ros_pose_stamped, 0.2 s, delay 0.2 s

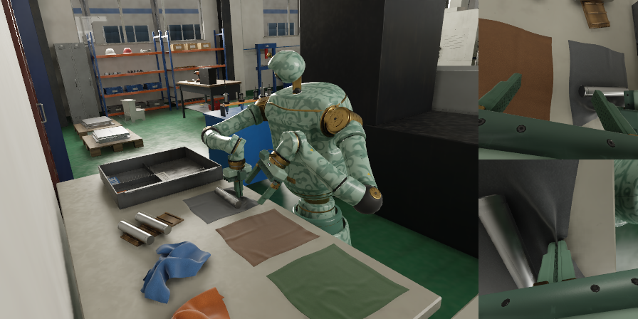R 433 -5 14, 0 0 -100, -100 0 0, 2. L 484 194 117, 54 -34 -77, -19 -94 28, 105. Base. Camera 1020 1025 570, -48 -82 -32, -85 52 -7
right_pose: {position: {x: 0.4331, y: -0.0045, z: 0.0143}, orientation: {x: 0.707, y: -0.707, z: 0.000, w: 0.002}}
right_gripper: {position: 0.0022}
left_pose: {position: {x: 0.4837, y: 0.1937, z: 0.1172}, orientation: {x: 0.939, y: -0.051, z: 0.298, w: 0.164}}
left_gripper: {position: 0.1051}
base: {forward: 0.0000, left: 0.0000, turn_left: 0.000}

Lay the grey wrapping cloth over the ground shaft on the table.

right_pose: {position: {x: 0.4279, y: -0.0050, z: 0.0138}, orientation: {x: 0.707, y: -0.707, z: -0.001, w: 0.002}}
right_gripper: {position: 0.0142}
left_pose: {position: {x: 0.4838, y: 0.1937, z: 0.1171}, orientation: {x: 0.939, y: -0.051, z: 0.298, w: 0.164}}
